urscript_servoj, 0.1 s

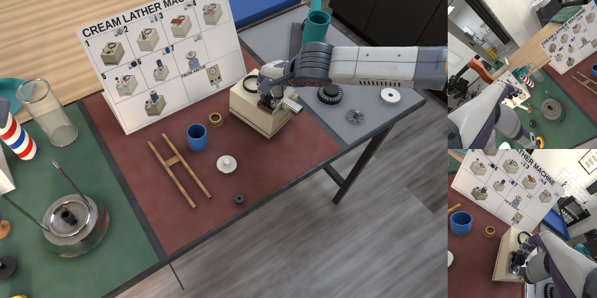R joints 106 54 -121 92 67 -46 56, 649 -328 136, 0 0 -100, 100 -8 0, 17, tips 15 31 124, 24 63 125, 6 63 125, -10 43 56, -22 42 51. L joints 96 47 -57 101 71 -102 46, 564 233 409, 0 0 -100, -100 0 0, 96, tips 15 12 123, 21 -106 124, 4 -106 125, -13 -107 122, -28 -104 102. Torso joints 681. Camera 227 82 794, 46 -29 -84, -54 -84 0
servoj([1.8491, 0.9362, -2.1143, 1.6053, 1.1729, -0.8032, 0.9836]) # right
rq_move(209) # right
set_thumb([0.015, 0.031, 0.124]) # right
set_index([0.024, 0.063, 0.125]) # right
set_middle([0.006, 0.063, 0.125]) # right
set_ring([-0.010, 0.043, 0.056]) # right
set_little([-0.022, 0.042, 0.051]) # right
servoj([1.6755, 0.8179, -0.9987, 1.7645, 1.2405, -1.7859, 0.8066]) # left
rq_move(0) # left
set_thumb([0.015, 0.012, 0.123]) # left
set_index([0.021, -0.106, 0.124]) # left
set_middle([0.004, -0.106, 0.125]) # left
set_ring([-0.013, -0.107, 0.122]) # left
set_little([-0.028, -0.104, 0.102]) # left
set_torso([0.681])

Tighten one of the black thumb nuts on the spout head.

servoj([1.8407, 0.9055, -2.1033, 1.6137, 1.0960, -0.9111, 1.1984]) # right
rq_move(249) # right
set_thumb([0.017, 0.043, 0.121]) # right
set_index([0.023, 0.058, 0.124]) # right
set_middle([0.006, 0.058, 0.123]) # right
set_ring([-0.010, 0.044, 0.055]) # right
set_little([-0.021, 0.042, 0.051]) # right
servoj([1.6754, 0.8170, -0.9992, 1.7629, 1.2401, -1.7857, 0.8060]) # left
